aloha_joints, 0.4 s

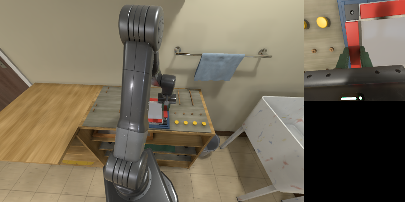R joints 37 39 100 0 41 -12, 367 -312 860, 0 0 -100, 43 90 0, 25. Torso joints 443. Base. Camera -94 -31 1486, 65 -26 -72, -37 -93 0
[0.643, 0.685, 1.741, -0.002, 0.717, -0.201, 0.23, 0.443, 0.000, 0.000, 0.000]

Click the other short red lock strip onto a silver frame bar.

[0.643, 0.688, 1.745, 0.000, 0.703, -0.202, 0.00, 0.443, 0.000, 0.000, 0.000]
